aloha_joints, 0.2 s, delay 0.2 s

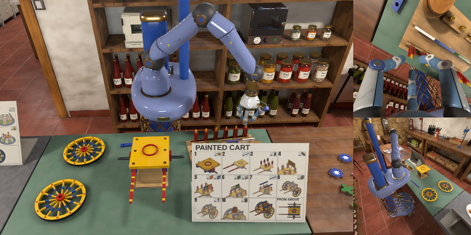R joints -63 41 7 101 -7 39 159, 237 440 126, 0 -1 -100, 9 -100 1, 34, tips 0 -25 146, 21 13 146, -22 13 146. Torso joints 596. Base. Camera 1284 89 937, -80 1 -60, 3 100 -2
[-1.100, 0.709, 0.119, 1.768, -0.128, 0.679, 2.769, 0.24, 0.000, -0.025, 0.146, 0.021, 0.013, 0.146, -0.022, 0.013, 0.146, 0.596, 0.000, 0.000, 0.000]

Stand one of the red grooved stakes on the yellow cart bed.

[-1.126, 0.725, 0.088, 1.778, -0.101, 0.639, 2.751, 0.24, 0.000, -0.025, 0.146, 0.021, 0.013, 0.146, -0.022, 0.013, 0.146, 0.596, 0.000, 0.000, 0.000]
